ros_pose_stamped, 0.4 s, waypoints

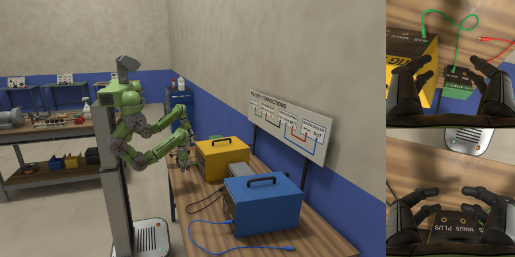R 353 -123 114, 1 1 -100, -22 97 1, 38, tips 18 -27 131, 18 27 130, -18 27 130, -18 -27 131. L 459 146 216, 27 -3 -96, -18 98 -8, 74, tips 19 45 147, 18 -45 147, -18 -45 147, -18 45 146. Base. Camera 173 -1377 877, 19 92 -35, 98 -21 -2
right_pose: {position: {x: 0.3531, y: -0.1228, z: 0.1140}, orientation: {x: -0.112, y: 0.994, z: 0.006, w: 0.004}}
right_gripper: {position: 0.0376}
right_thumb: {thumb_x: 0.0182, thumb_y: -0.0269, thumb_z: 0.1305}
right_index: {index_x: 0.0184, index_y: 0.0267, index_z: 0.1303}
right_middle: {middle_x: -0.0184, middle_y: 0.0271, middle_z: 0.1305}
right_ring: {ring_x: -0.0184, ring_y: -0.0268, ring_z: 0.1306}
left_pose: {position: {x: 0.4595, y: 0.1458, z: 0.2155}, orientation: {x: -0.093, y: 0.986, z: -0.030, w: 0.135}}
left_gripper: {position: 0.0737}
left_thumb: {thumb_x: 0.0188, thumb_y: 0.0447, thumb_z: 0.1469}
left_index: {index_x: 0.0184, index_y: -0.0449, index_z: 0.1470}
left_middle: {middle_x: -0.0184, middle_y: -0.0446, middle_z: 0.1465}
left_ring: {ring_x: -0.0184, ring_y: 0.0448, ring_z: 0.1465}
base: {forward: 0.0000, left: 0.0000, turn_left: 0.000}

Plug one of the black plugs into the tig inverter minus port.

right_pose: {position: {x: 0.3439, y: -0.1449, z: 0.1126}, orientation: {x: -0.121, y: 0.993, z: 0.001, w: 0.002}}
right_gripper: {position: 0.0374}
right_index: {index_x: 0.0184, index_y: 0.0268, index_z: 0.1302}
right_middle: {middle_x: -0.0184, middle_y: 0.0272, middle_z: 0.1304}
right_ring: {ring_x: -0.0184, ring_y: -0.0264, ring_z: 0.1306}
left_pose: {position: {x: 0.3993, y: -0.0114, z: 0.2382}, orientation: {x: -0.188, y: 0.966, z: -0.126, w: 0.127}}
left_gripper: {position: 0.0734}
left_thumb: {thumb_x: 0.0187, thumb_y: 0.0448, thumb_z: 0.1468}
left_index: {index_x: 0.0184, index_y: -0.0449, index_z: 0.1471}
left_middle: {middle_x: -0.0184, middle_y: -0.0450, middle_z: 0.1468}
left_ring: {ring_x: -0.0184, ring_y: 0.0450, ring_z: 0.1468}
base: {forward: -0.0001, left: 0.0000, turn_left: 0.000}
